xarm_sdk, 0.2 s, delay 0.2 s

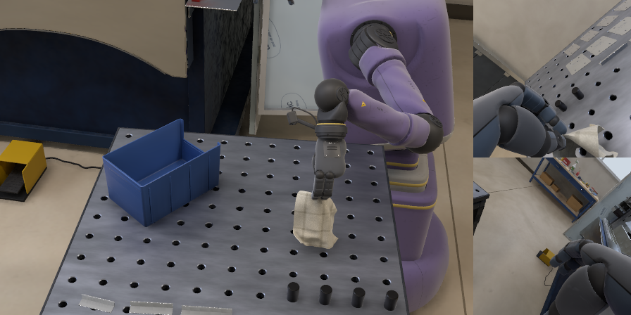R 412 37 1049, 0 0 -100, 100 0 0, 83, tips 17 -11 104, 26 92 107, 7 92 107. L 213 768 951, 1 3 -100, 19 -98 -3, 0, tips 17 -32 107, 26 -44 107, 7 -44 107. Camera 217 1809 1815, 13 -79 -60, -98 -18 2
right.set_servo_cartesian([412.2, 37.4, 1048.6, -179.9, 0.2, 90.0])
right.set_gripper_position(850)
right.move_thumb(16.7, -10.8, 104.2)
right.move_index(26.3, 91.8, 106.6)
right.move_middle(7.2, 91.8, 106.6)
left.set_servo_cartesian([212.9, 768.5, 950.5, -178.3, -0.8, 10.7])
left.set_gripper_position(0)
left.move_thumb(17.0, -32.5, 106.7)
left.move_index(26.3, -43.9, 107.2)
left.move_middle(7.2, -44.0, 107.2)

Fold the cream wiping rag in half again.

right.set_servo_cartesian([412.1, 36.9, 1048.5, -179.9, 0.1, 90.0])
left.set_servo_cartesian([242.4, 682.6, 950.6, -179.6, -0.7, -1.8])
left.move_thumb(16.9, -42.2, 103.7)
left.move_index(26.3, -37.4, 104.6)
left.move_middle(7.2, -39.4, 105.6)
